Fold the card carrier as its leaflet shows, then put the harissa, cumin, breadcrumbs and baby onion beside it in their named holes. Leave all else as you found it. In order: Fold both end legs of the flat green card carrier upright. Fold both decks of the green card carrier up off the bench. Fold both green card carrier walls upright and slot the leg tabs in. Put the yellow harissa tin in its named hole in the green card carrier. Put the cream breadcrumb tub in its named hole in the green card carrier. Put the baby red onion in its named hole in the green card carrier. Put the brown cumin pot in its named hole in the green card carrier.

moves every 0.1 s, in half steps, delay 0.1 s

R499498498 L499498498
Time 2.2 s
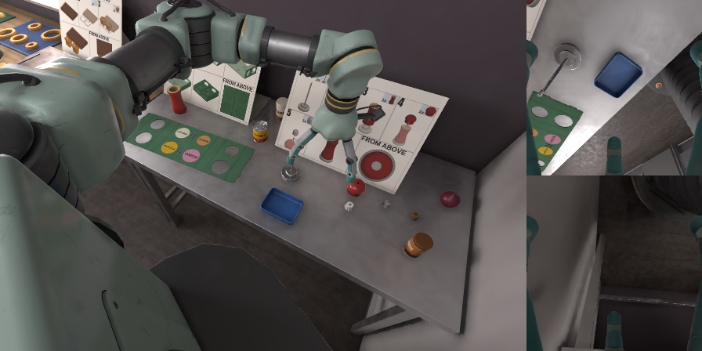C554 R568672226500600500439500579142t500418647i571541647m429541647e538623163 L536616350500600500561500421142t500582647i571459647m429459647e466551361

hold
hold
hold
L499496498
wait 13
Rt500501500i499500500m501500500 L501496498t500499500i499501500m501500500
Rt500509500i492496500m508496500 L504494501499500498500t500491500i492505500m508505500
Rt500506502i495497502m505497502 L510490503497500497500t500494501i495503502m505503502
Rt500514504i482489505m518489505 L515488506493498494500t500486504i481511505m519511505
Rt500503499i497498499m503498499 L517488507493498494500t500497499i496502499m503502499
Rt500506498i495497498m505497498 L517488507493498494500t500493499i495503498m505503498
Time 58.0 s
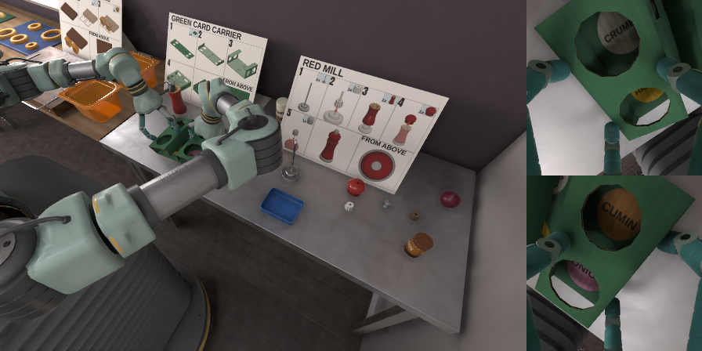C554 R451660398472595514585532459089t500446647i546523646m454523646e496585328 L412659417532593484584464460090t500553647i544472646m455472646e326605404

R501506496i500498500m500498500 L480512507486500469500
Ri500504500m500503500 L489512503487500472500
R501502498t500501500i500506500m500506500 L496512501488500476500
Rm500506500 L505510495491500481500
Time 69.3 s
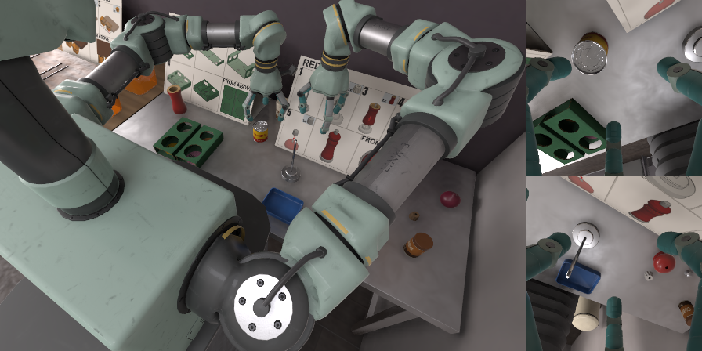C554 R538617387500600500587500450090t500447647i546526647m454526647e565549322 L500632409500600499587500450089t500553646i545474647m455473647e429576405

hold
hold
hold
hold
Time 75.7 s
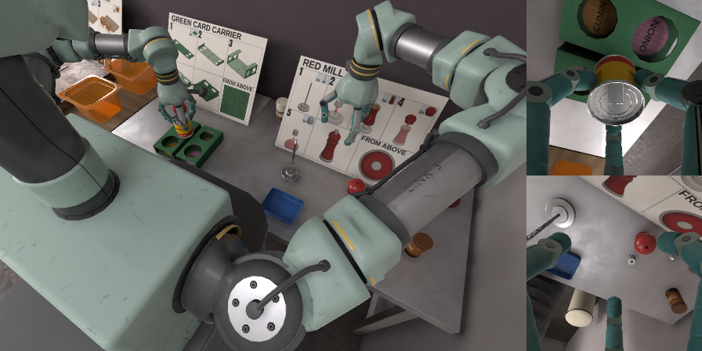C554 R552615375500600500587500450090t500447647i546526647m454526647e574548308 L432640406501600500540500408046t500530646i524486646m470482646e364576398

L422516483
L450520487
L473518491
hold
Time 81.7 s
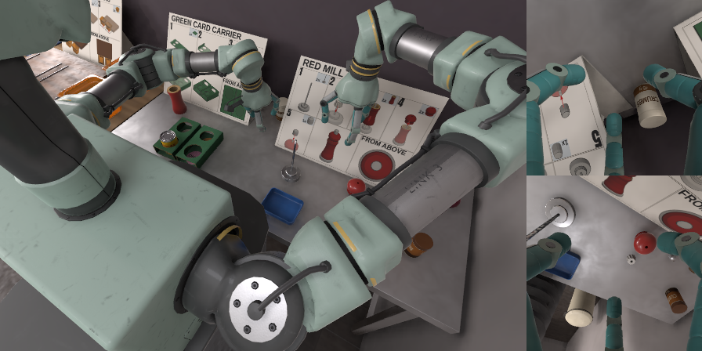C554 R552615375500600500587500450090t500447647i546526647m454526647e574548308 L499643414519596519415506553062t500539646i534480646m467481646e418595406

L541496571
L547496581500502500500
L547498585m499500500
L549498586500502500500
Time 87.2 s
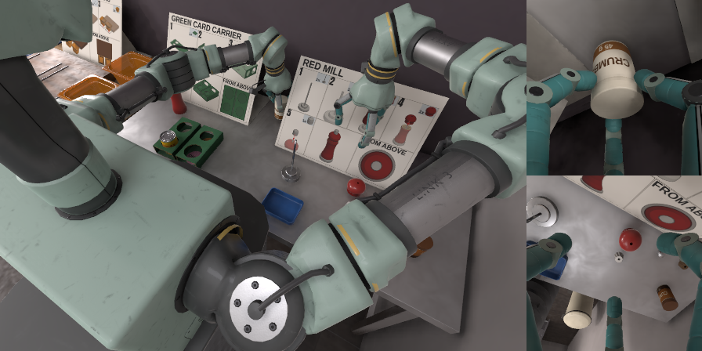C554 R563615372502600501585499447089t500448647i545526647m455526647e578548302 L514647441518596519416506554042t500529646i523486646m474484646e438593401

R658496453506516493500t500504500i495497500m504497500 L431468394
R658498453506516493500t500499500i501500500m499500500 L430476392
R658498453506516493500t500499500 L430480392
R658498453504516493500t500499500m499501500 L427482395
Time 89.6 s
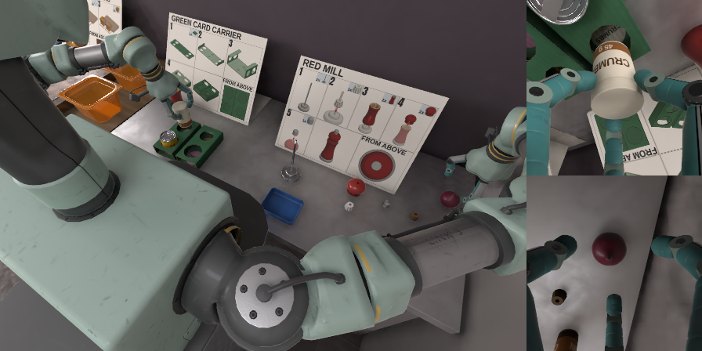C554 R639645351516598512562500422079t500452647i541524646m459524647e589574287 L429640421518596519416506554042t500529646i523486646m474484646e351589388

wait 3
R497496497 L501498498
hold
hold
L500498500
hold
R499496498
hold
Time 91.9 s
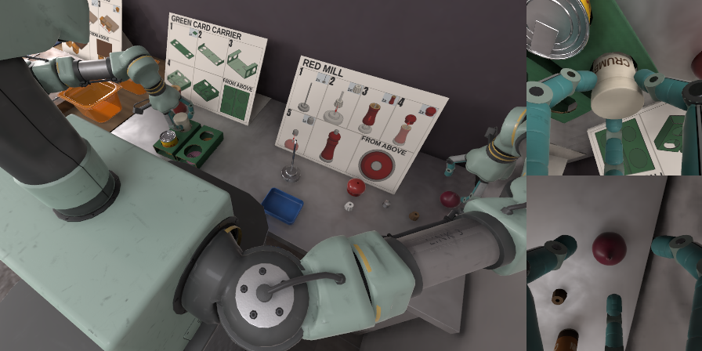C554 R639645351516598512562499422079t500452647i541524646m459524647e589574287 L427651420518597519416506554042t500530646i523486646m474484646e349593387

Lt500502500i502499500m498499500
Lt500503500i502498500m497499500
Lt500504500i503498500m497498500
Lt500509500i510494500m492496500
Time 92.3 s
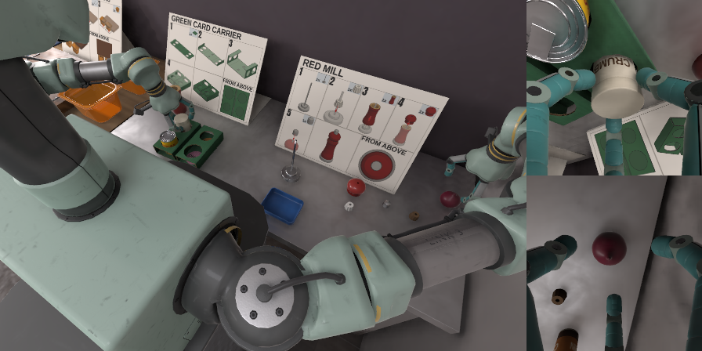C554 R639645351516598512562499422079t500452647i541524646m459524647e589574287 L427652420518596519416506554048t500532646i525485646m471483647e349593387

Li510495500
Lm496498500
hold
hold
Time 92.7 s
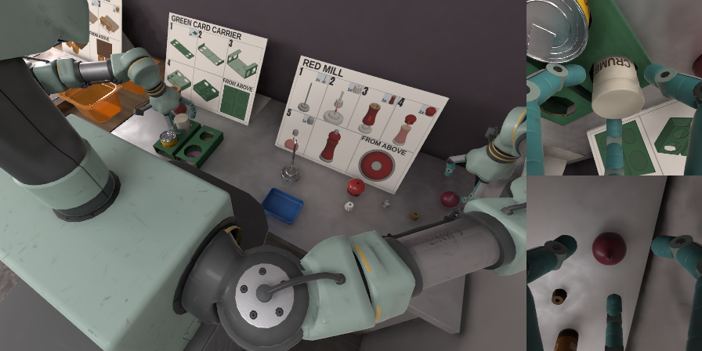C554 R639645351516598512562499422079t500452647i541524646m459524647e589574287 L427652420518597519416506554065t500541646i534480646m464479647e349593387

hold
R495514497m501500500 L499478498
R495532495t500503499i498498500m503498500 L496456499499500502500
R493554494t500505499i495497499m506497499 L487424503492500508500
R495564495t500503500i497498500m503498500 L473406507485500517500
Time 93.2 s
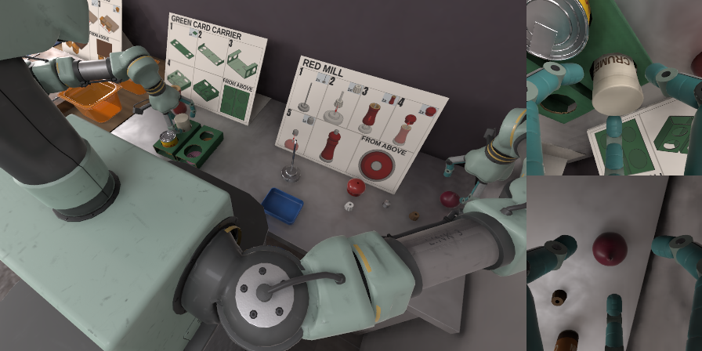C554 R638647351516598512562499422078t500453647i541524646m459524647e589575287 L427650420518597519416506554067t500541646i535479646m464479647e349592387

R497564495t500503500i497498500m503498500 L460406510477500523500
R499558498t500508499i491495499m509495499 L454418510472500526500
R499546498t500502500i498499500m503498500 L456438509475500524500
R499534498t500508499i491495499m510494498 L465454507478500519500
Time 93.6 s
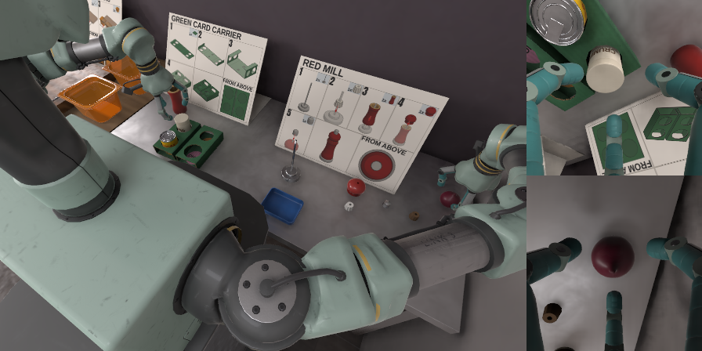C554 R638657350516598512562499422066t500459646i535520646m465520646e589580287 L422637421508599509415502553067t500541646i535479646m464479647e351586389

R499520498t500498501i502501501m497502501 L479470503
L487484501
hold
Rt500505500i496498500m504498500
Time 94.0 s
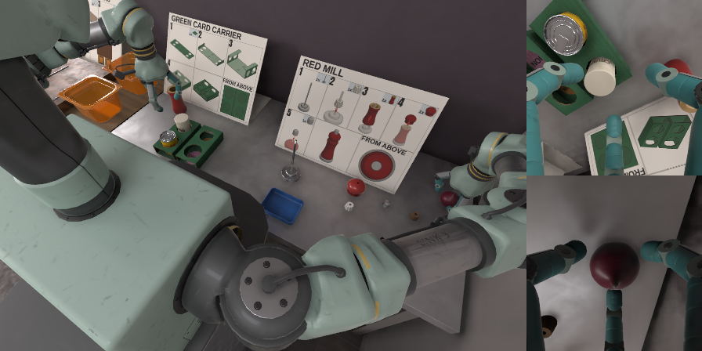C554 R638662350516598512562499422061t500461647i533519646m467519646e589583288 L417631422500600500415500553067t500541646i535479646m464479647e354582391

Ri496498500m505497500
Ri496498500
Rt500505500i496498500m505497500
Rt500505500i496498500m505497500
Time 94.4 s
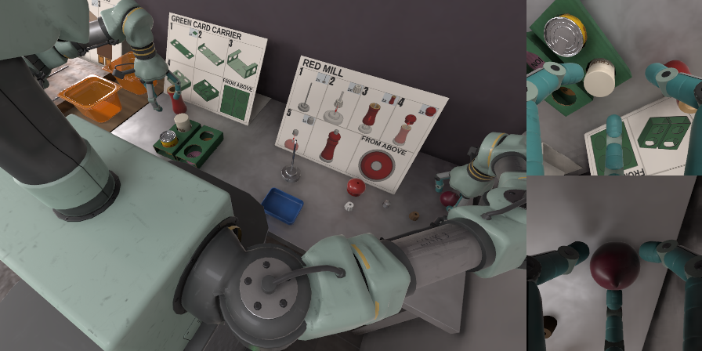C554 R638662350516598512562500422054t500465647i530518646m470518647e589583288 L417631422500600500415500553067t500541646i535479646m464479647e354582391

Rt500505500i496498500
Rt500501500i496497500m500499500
Rt500501500i500499500m501499500
Rt500507498i493496498m509495497
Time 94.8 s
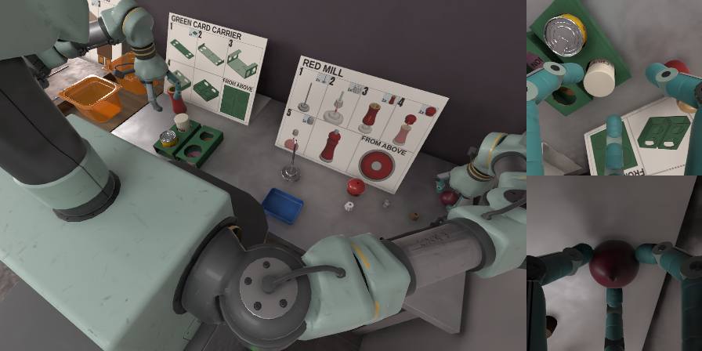C554 R638662350516598512562500422047t500469647i527516647m473516647e589583288 L417631422500600500415500553067t500541646i535479646m464479647e354582391

Rt500513495i486492494m517490493
Rt500517493i481489491m521488490
Rt500516494m520488491
hold
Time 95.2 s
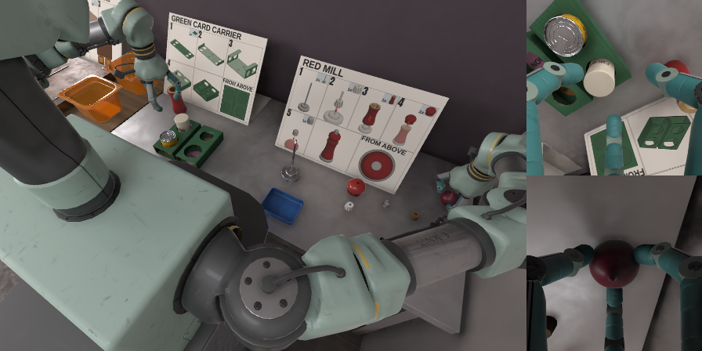C554 R638662350516598512562500422043t500471646i525515646m474515646e589583288 L417631422500600500415500553067t500541646i535479646m464479647e354582391

hold
R497472497
R495444497
R478406496
R455390492498500501500
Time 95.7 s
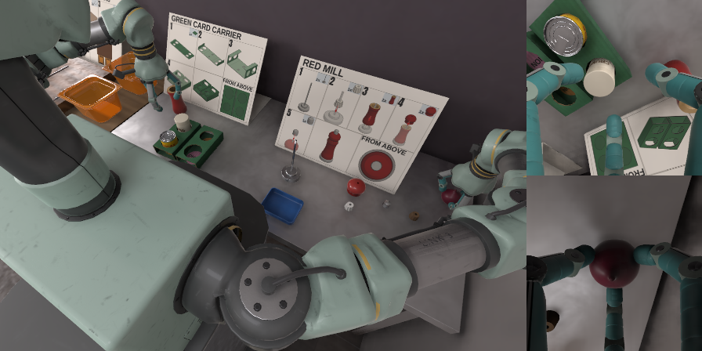C554 R638658350516598512562500422034t500475645i521512644m478513645e589581288 L417631422500600500415500553067t500541646i535479646m464479647e354582391

R410408488497500503500t500508498i491495497m510494496
R374440483497500505500t500505499i495497499m505497499e507440444
R515516500500500500500t500494506i508505508m492505508e494516521
R555532504t500494506i508505508m492505508
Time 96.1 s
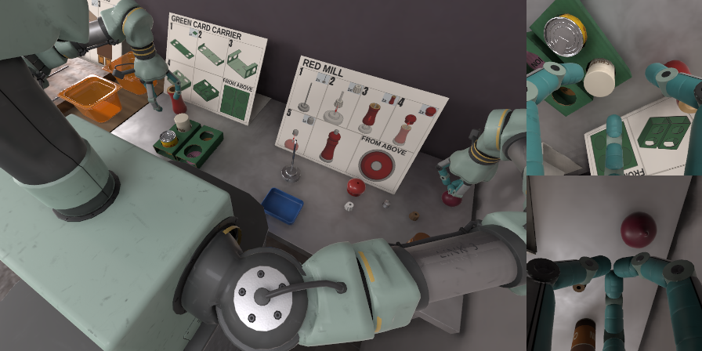C554 R625645349515598511563499422002t500488641i508504639m494503639e590571279 L417631422500600500415500553067t500541646i535479646m464479647e354582391

Rt500497504i506504506m494504506
Rt500505501i500500502m500500502
Rt500507500i497498500m503498500
Ri496498500m504498500
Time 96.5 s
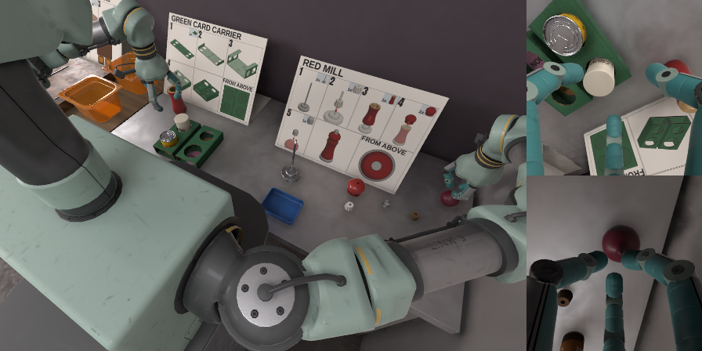C554 R635650350515598511562499422015t500485646i514508646m487507646e590575284 L417631422500600500415500553067t500541646i535479646m464479647e354583392

Rt500505500i496498500m504498500
Rt500505500i496498500m504498500
Ri496498500m504497500
Rt500505500i496498500m504497500
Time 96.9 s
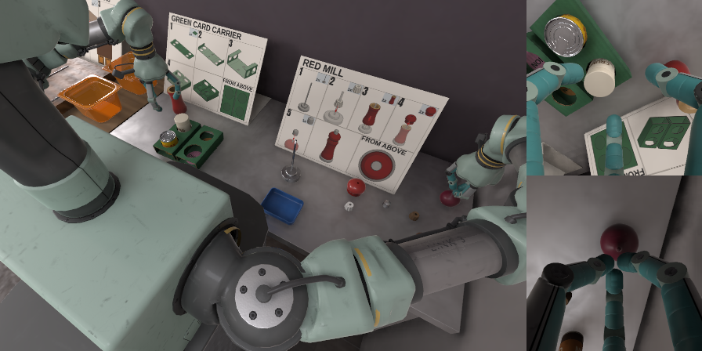C554 R635649350516598512562499422003t500492647i510506647m492505647e590575284 L417631422500600500415500553067t500541646i535479646m464479647e354583391

Rt500496500i502501500m497501500
R504494499501500498500t500486500i510505500m489506500
R510492501t500479500i517510500m482510500
R518492503503500497500t500474500i522513500m478513500
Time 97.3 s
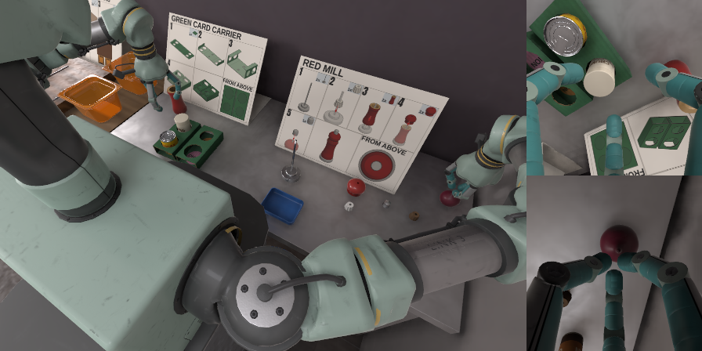C554 R635649350516598512562499422014t500484647i513507647m487507647e590575284 L417631422500600500415500553067t500541646i535479646m464479647e354583391

R520496503t500473500i524514500m476514500
R520502501t500480500i519511500m481511500
R516508500500500500500t500502500i500500499m500500499
R510520501t500500499i501501499m499501499
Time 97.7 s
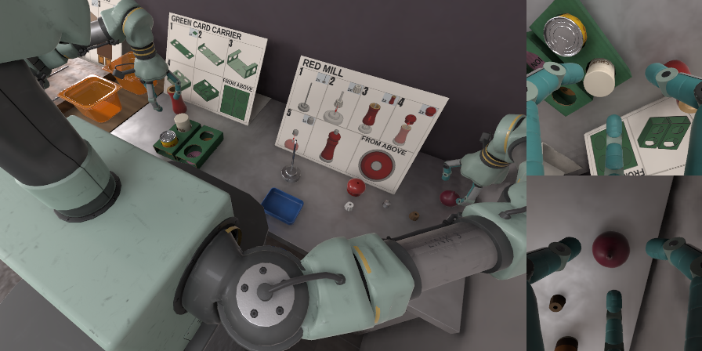C554 R639649351517598513562499422072t500455647i538522647m462522647e589576286 L417631422500600500415500553067t500541646i535479646m464479647e354583391

R504532499m500500499
R499542498i503502500
R499548498t500499500i501500500m499501500
R497548497t500501500
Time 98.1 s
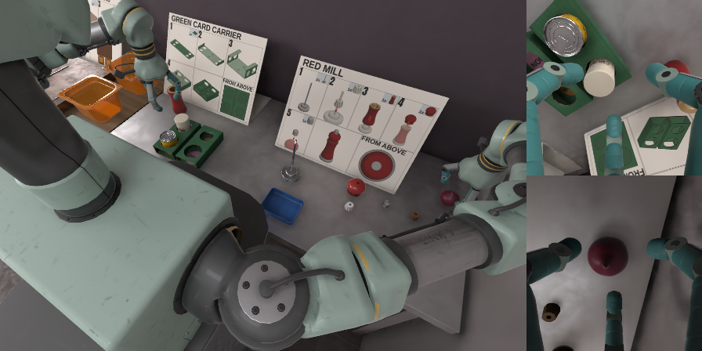C554 R640655351516598512562499422070t500457646i537522646m463521646e589579288 L417631422500600500415500553067t500541646i535479646m464479647e354583391

R499544498t500502500i499499500m501499500
R499534498t500503500i496497500m504497500
R498526499t500501500i499500500m501499500
hold
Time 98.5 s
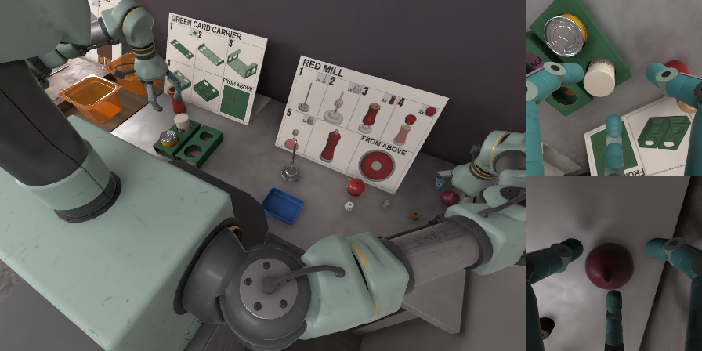C554 R640662351516598512562499422065t500459646i535520646m465520646e588583290 L417631422500600500415500553067t500541646i535479646m464479647e354583391

R497506497
hold
Rt500503500i498498500m503499500
Rt500505500i496498500m504498500
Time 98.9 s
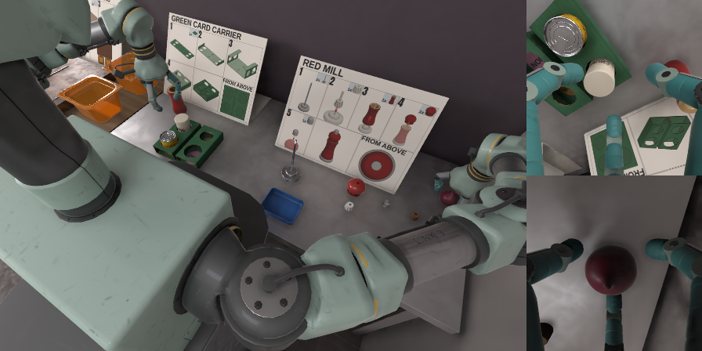C554 R640663351516598512562499422066t500459646i536521646m465520646e588585290 L417631422500600500415500553067t500541646i535479646m464479647e354583391

Ri496498500
Rt500505500i496498500m504498500
Rt500505500i496498500m504498500
Rt500505500i496498500m504498500
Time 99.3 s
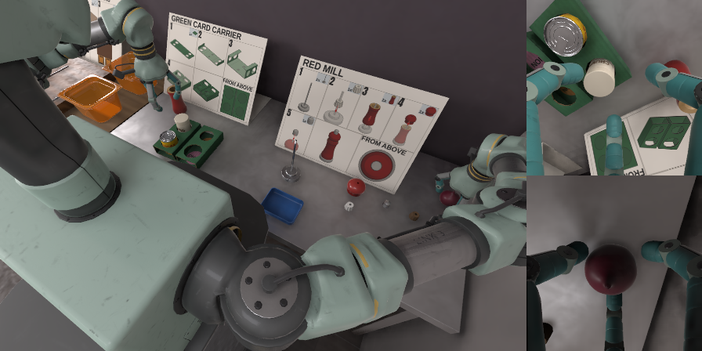C554 R640663351517598512562499422056t500465646i531519646m469518646e588585290 L417631422500600500415500553067t500541646i535479646m464479647e354583391

Rt500505500i496498500m504498500
Rt500499500i497498500m499500500
Ri497497500
Ri497497500
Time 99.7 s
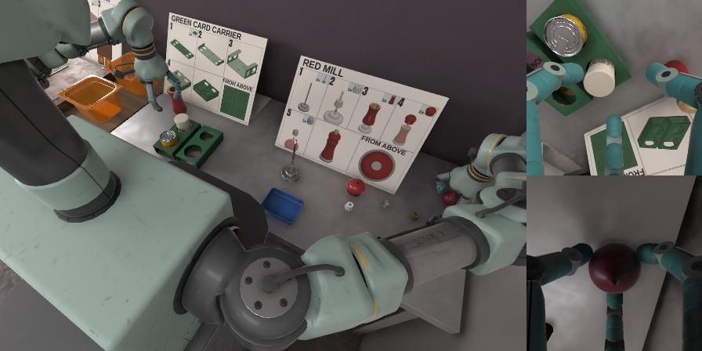C554 R640663351517598512562499422050t500467647i527516646m471517647e588585290 L417631422500600500415500553067t500541646i535479646m464479647e354583391

Ri496498500
Rt500504499i497499499m504497499
Rt500510497i490495496m512493496
Rt500515495i484491493m519489493
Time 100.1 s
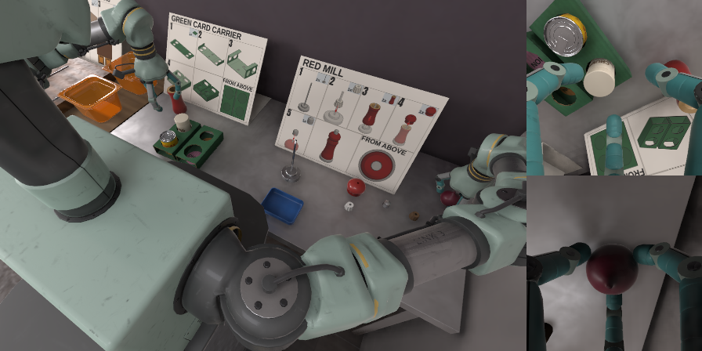C554 R640663351517598512562499422048t500468646i525514646m470517646e588585290 L417631422500600500415500553067t500541646i535479646m464479647e354583391

Rt500514495i483490492m520489492
R498496499m519489493
R498490499
R498480499i483492493
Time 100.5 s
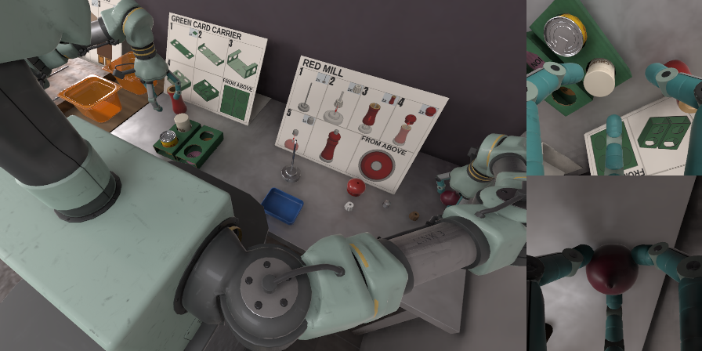C554 R640663351517598512562499422044t500470646i524513645m472516646e588585290 L417631422500600500415500553067t500541646i535479646m464479647e354583391

R499458498
R495438497
R473414493
R444402491499500502500
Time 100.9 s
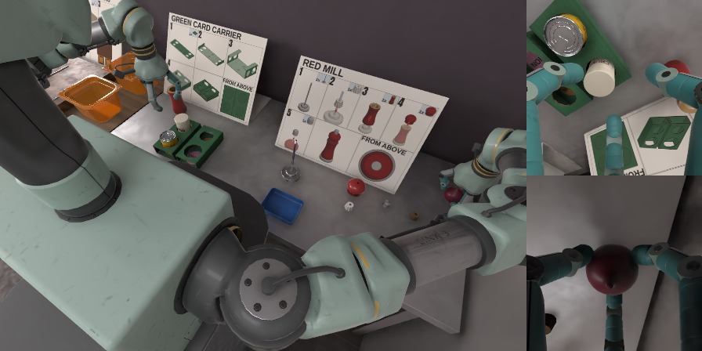C554 R640658351517598513562499422044t500470646i524513645m472516646e588582289 L417631422500600500415500553067t500541646i535479646m464479647e354583391

R405418485497500503500
R370446482497500505500
R346476479
R336490479497500505500
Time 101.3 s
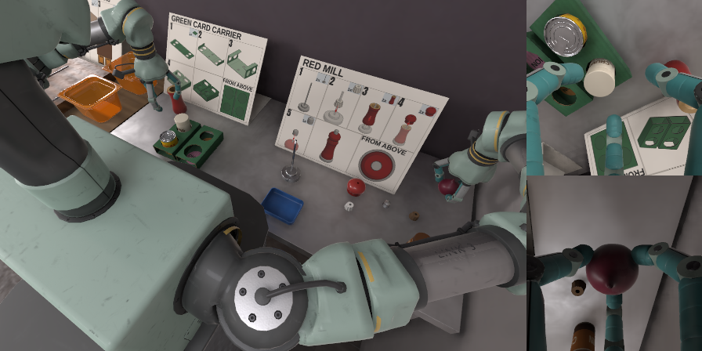C554 R626646349515598512563499422044t500470646i524513645m472516646e590572280 L417631422500600500415500553067t500541646i535479646m464479647e354583391

R332498478497500505500
R330498477496500507500i482493493
R330498477
R330498477497500505500
